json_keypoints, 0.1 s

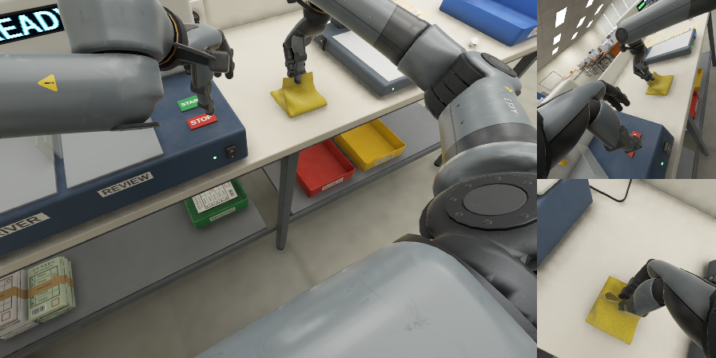R 609 -374 856, -49 26 -83, 86 0 -50, 0, tips 15 36 125, 24 50 125, 6 50 125, -13 48 121. L 486 -132 990, 13 -12 -98, -75 64 -17, 64, tips 17 -7 123, 27 -87 125, 6 -87 125, -13 -40 67. Head -28 56. Camera 114 -33 1272, 49 -26 -83, -47 -88 0
{"right": {"points": [667.7, -404.9, 956.0, 600.5, -373.7, 861.1, 617.7, -373.7, 851.0], "thumb": [15.2, 35.9, 124.7], "index": [23.7, 49.7, 124.6], "middle": [5.6, 50.0, 125.3], "ring": [-12.6, 47.9, 121.1]}, "left": {"points": [470.5, -117.7, 1108.5, 454.5, -105.2, 983.0, 517.2, -158.7, 997.6], "thumb": [17.2, -6.8, 123.3], "index": [27.2, -87.0, 125.0], "middle": [5.6, -87.0, 124.5], "ring": [-13.1, -40.0, 66.7]}, "head": [-0.489, 0.976]}

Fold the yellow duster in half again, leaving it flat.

{"right": {"points": [674.5, -404.3, 952.7, 604.8, -374.4, 859.2, 621.8, -374.2, 848.7], "thumb": [17.9, 52.2, 119.8], "index": [22.8, 41.4, 121.9], "middle": [5.6, 45.1, 122.7], "ring": [-13.1, 48.1, 121.1]}, "left": {"points": [470.1, -117.7, 1108.7, 454.0, -105.2, 983.2, 516.8, -158.7, 997.8], "thumb": [17.1, -6.2, 123.7], "index": [27.7, -87.1, 125.0], "middle": [5.6, -86.7, 124.5], "ring": [-13.3, -40.9, 66.3]}, "head": [-0.487, 0.975]}
